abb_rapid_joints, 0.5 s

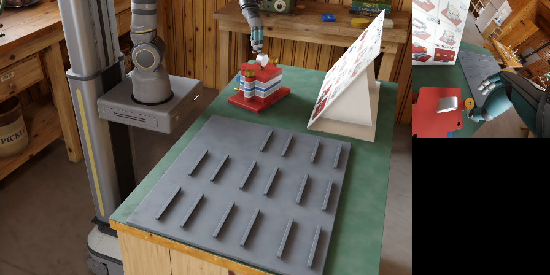R joints -17 -6 12 108 -36 80 96, 402 70 196, 0 0 -100, 49 -87 0, 45, tips 12 10 104, 18 68 105, 3 68 106. Torso joints 489. Base. Camera 728 -1112 657, -32 77 -55, 92 38 -1
MoveAbsJ [-16.7,-6.0,11.6,107.6,-36.4,79.5,96.1], vmax, fine, tool0;
g_MoveTo 45.3;
Set_thumb [12.2,10.2,104.5];
Set_index [18.0,68.0,105.2];
Set_middle [3.2,68.1,105.7];
Set_torso [488.9];
Set_base [0.0,0.0,0.0];

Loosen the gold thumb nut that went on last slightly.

MoveAbsJ [-14.6,2.4,10.9,99.4,-33.3,95.6,118.3], vmax, fine, tool0;
g_MoveTo 45.0;
Set_thumb [12.2,10.1,104.6];
Set_index [17.9,68.3,105.3];
Set_middle [3.1,68.0,105.7];
